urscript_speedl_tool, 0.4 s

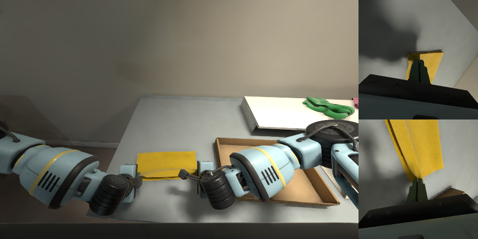R 82 541 214, -9 84 53, 3 -53 85, 2. L -175 541 201, 0 85 53, 1 -53 85, 2. Base. Head 0 46. Camera 572, 0 72 70, 100 0 0

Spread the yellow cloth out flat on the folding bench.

speedl(in_tool([0.001, -0.016, -0.006, 0.00, -0.02, 0.01]), a=5) # right
rq_move(216) # right
speedl(in_tool([0.000, -0.012, -0.004, 0.00, -0.01, 0.00]), a=5) # left
rq_move(218) # left
set_base([0.000, 0.000, 0.000])
set_head([0.00, 0.00])
